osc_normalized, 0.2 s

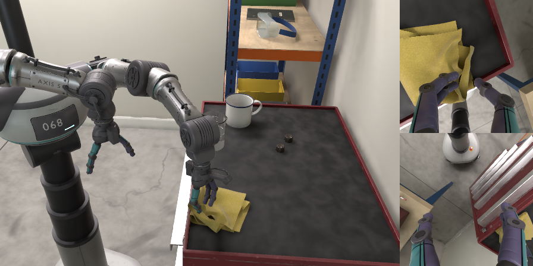R 324 32 1090, 0 0 -100, 0 100 0, 83, tips 0 -50 96, 8 49 97, -8 49 97. L 497 149 1010, 17 -7 -98, 21 -97 11, 20, tips 0 16 96, 8 -15 97, -8 -15 97. Camera 891 -208 1573, -62 54 -57, 65 76 1

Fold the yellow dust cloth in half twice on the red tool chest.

[0.000, 0.000, 0.000, 0.000, 0.000, 0.000, -1.00, 0.000, 0.000, 0.000, 0.000, 0.000, 0.000, 0.000, 0.000, 0.000, 0.106, -0.003, -0.005, -0.097, -0.116, 0.063, 0.52, 0.000, 0.000, 0.000, 0.000, 0.000, 0.000, 0.000, 0.000, 0.000]
